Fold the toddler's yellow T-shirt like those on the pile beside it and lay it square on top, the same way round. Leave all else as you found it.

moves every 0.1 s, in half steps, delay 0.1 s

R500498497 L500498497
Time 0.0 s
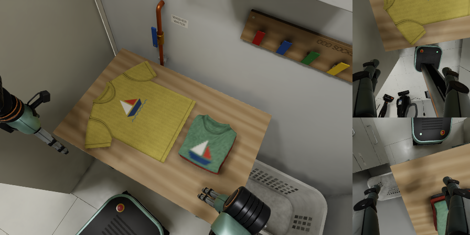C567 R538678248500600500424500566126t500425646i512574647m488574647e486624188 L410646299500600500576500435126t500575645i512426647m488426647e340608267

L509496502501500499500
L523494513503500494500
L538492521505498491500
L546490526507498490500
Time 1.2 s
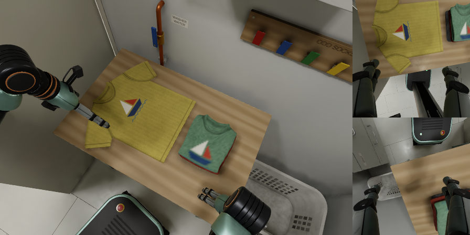C567 R538678248500600500424500566126t500425646i512574647m488574647e486624188 L442641318525596513576489436126t500575645i512426647m488426647e377624264

L570486542511498483500
L568486541511498483500
L568486538509498484500
L562488536509498484500
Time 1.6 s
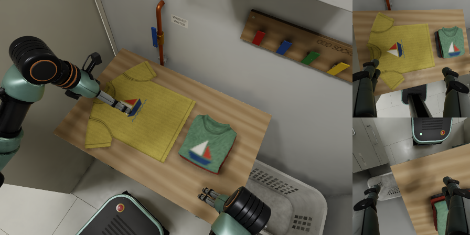C567 R538677248500600500424500566126t500425646i512574647m488574647e486624188 L457638327535592519575484436126t500575645i512426647m488426647e390625265

L557488533508498486500
L552488532508498486500
L546490526508498488500
L539492522507500490500
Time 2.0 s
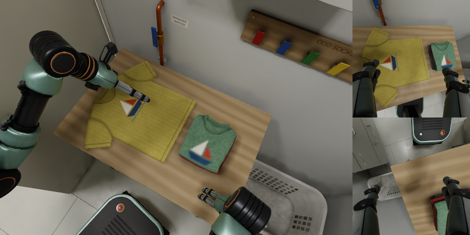C567 R538678248500600500424500566126t500425646i512574647m488574647e486624188 L469636334544587524574480436126t500575645i512426647m488426647e398624267

L528492514504500493500
hold
hold
hold
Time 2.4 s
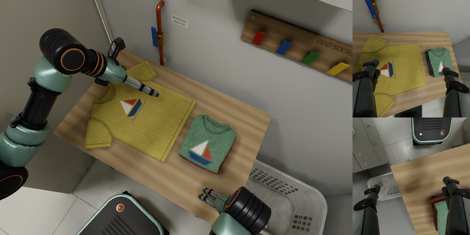C567 R538678248500600500424500566126t500425646i512574647m488574647e486624188 L473635336546585526574479436126t500575645i512426647m488426647e401623267

hold
hold
hold
L497498497
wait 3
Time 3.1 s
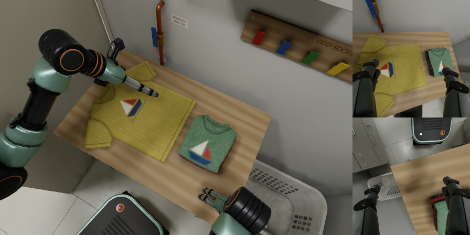C567 R538678248500600500424500566126t500425646i512574647m488574647e486624188 L473635336546585526574479436126t500575645i512426647m488426647e400624267

R500494506500494500500t500501500i500499500m500499500 L501500501501506501500t500499500i500501500m500501500
R502490513500488500500t500506502i500495501m500495501 L503502503502512504500t500494502i500505502m500505502
R504486520500484500500t500503500i500497500m500497500 L504502504502518507500t500497500i500503500m500503500
R505486521500482500500t500507502i500495501m500495501 L506502505503520508500t500493502i500505502m500505502
